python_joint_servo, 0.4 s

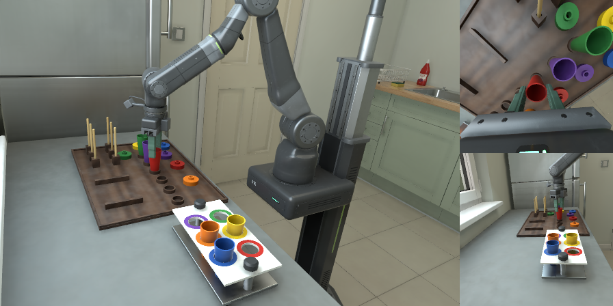R joints 13 36 90 0 54 25, 506 -173 84, 0 0 -100, -62 -78 0, 40. Torso joints 455. Base. Camera 836 800 523, -49 -78 -39, -86 50 9
arm.servo_j([0.231, 0.630, 1.578, -0.003, 0.935, 0.440])
arm.gripper.move(0.040)
torso.move(0.455)
base.move(0.000, 0.000, 0.000)

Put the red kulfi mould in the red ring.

arm.servo_j([0.232, 0.624, 1.578, -0.003, 0.942, 0.439])
arm.gripper.move(0.001)
